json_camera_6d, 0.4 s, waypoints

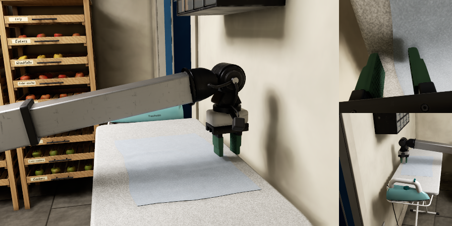R 147 93 868, 3 97 23, -96 10 -26, 35. Camera 1201, -3 -97 -23
{"arm": {"position": [0.147, 0.093, 0.868], "rotation": [0.275, 0.216, -0.937, -0.961, 0.096, -0.260], "gripper": 0.035}}

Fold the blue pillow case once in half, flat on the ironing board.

{"arm": {"position": [0.147, 0.104, 0.871], "rotation": [0.275, 0.214, -0.937, -0.961, 0.099, -0.259], "gripper": 0.035}}
